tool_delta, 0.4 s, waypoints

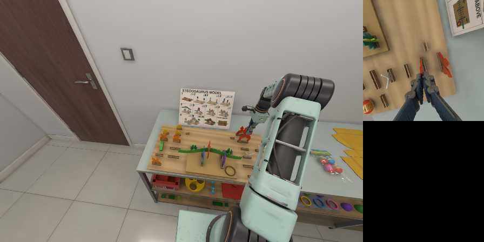R 447 600 543, 0 100 1, 14 -1 99, 3. Base. Camera 735, 0 68 73, 100 0 0

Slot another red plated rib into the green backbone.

R569447420500499555497 B500500500
